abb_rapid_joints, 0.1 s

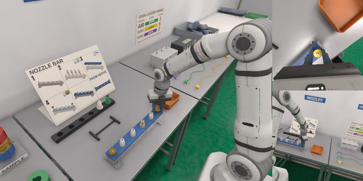R joints 17 17 121 0 42 -154, 473 -127 76, 0 0 -100, -68 -73 0, 29. Torso joints 455. Base. Camera 205 504 716, 43 -66 -61, -82 -57 4
MoveAbsJ [16.9,17.1,120.5,-0.2,42.1,-153.6], vmax, fine, tool0;
g_MoveTo 28.8;
Set_torso [455.0];
Set_base [0.0,0.0,0.0];

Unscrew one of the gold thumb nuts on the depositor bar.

MoveAbsJ [16.7,17.1,120.4,-0.7,42.4,-165.8], vmax, fine, tool0;
g_MoveTo 43.8;
Set_base [0.2,0.0,0.0];
